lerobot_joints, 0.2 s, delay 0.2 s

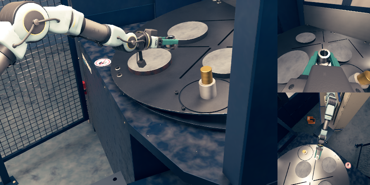R joints 8 53 -13 71 4 -14 4, 1014 -387 236, 88 -33 -33, -34 -94 5, 39. Torso joints 600. Camera -121 -822 765, 75 39 -53, 42 -91 -7
{"j1.pos": 8.4, "j2.pos": 53.4, "j3.pos": -12.8, "j4.pos": 71.2, "j5.pos": 3.6, "j6.pos": -14.5, "j7.pos": 4.4, "grip.pos": 49, "t1.pos": 600.4}

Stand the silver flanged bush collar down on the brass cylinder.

{"j1.pos": 14.2, "j2.pos": 49.8, "j3.pos": -12.9, "j4.pos": 76.5, "j5.pos": 2.9, "j6.pos": -16.8, "j7.pos": 5.4, "grip.pos": 0, "t1.pos": 600.5}
